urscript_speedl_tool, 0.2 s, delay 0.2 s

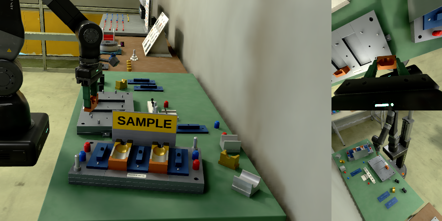R -227 432 1130, 1 100 -1, -18 -1 -98, 50. Base. Camera 1412, 2 37 93, 100 -6 0

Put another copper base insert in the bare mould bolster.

speedl(in_tool([-0.016, -0.171, 0.089, -0.03, -0.04, -0.46]), a=5)
rq_move(163)
set_base([0.000, 0.000, 0.00])
